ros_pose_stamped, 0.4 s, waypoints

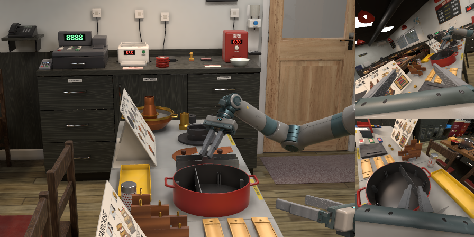R 691 -179 148, 28 73 -63, 93 -36 0, 22. L 360 443 266, 84 -53 -7, -53 -81 -24, 128. Base. Camera 398 1655 829, 21 -94 -28, -98 -21 0
right_pose: {position: {x: 0.6905, y: -0.1793, z: 0.1481}, orientation: {x: -0.744, y: -0.509, z: -0.357, w: 0.244}}
right_gripper: {position: 0.0222}
left_pose: {position: {x: 0.3596, y: 0.4435, z: 0.2657}, orientation: {x: 0.672, y: -0.289, z: 0.673, w: 0.108}}
left_gripper: {position: 0.1280}
base: {forward: 0.0000, left: 0.0000, turn_left: 0.000}

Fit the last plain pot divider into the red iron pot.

right_pose: {position: {x: 0.6735, y: -0.2566, z: 0.1509}, orientation: {x: -0.844, y: -0.317, z: -0.405, w: 0.152}}
left_pose: {position: {x: 0.3597, y: 0.4432, z: 0.2658}, orientation: {x: 0.672, y: -0.289, z: 0.673, w: 0.107}}
